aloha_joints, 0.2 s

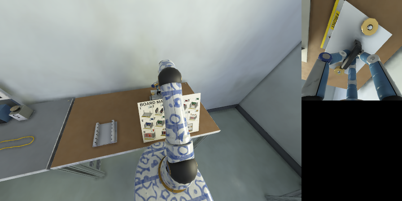R joints 3 47 -14 71 12 63 -10, 623 -109 967, 0 1 -100, 99 -14 0, 0, tips 0 -12 145, 5 4 146, -4 4 146. Torso joints 573. Base. Camera 18 132 1595, 64 -16 -75, -24 -97 0
[0.060, 0.828, -0.238, 1.240, 0.209, 1.101, -0.183, 0.00, 0.000, -0.012, 0.145, 0.005, 0.004, 0.146, -0.004, 0.004, 0.146, 0.573, 0.000, 0.000, 0.000]

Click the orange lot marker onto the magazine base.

[0.058, 0.816, -0.239, 1.250, 0.208, 1.102, -0.183, 0.28, 0.000, 0.015, 0.126, -0.028, -0.016, 0.112, 0.031, -0.017, 0.111, 0.574, 0.000, 0.000, 0.000]
